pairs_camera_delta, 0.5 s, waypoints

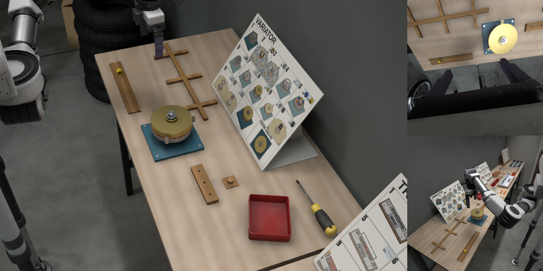R -151 -271 1450, -3 70 72, 42 66 -62, 110. Base. Camera 1982, 3 -70 -72

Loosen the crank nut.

position x=+0 y=+0 z=+0 | base forward=+31 left=-84 turn_left=-2.3
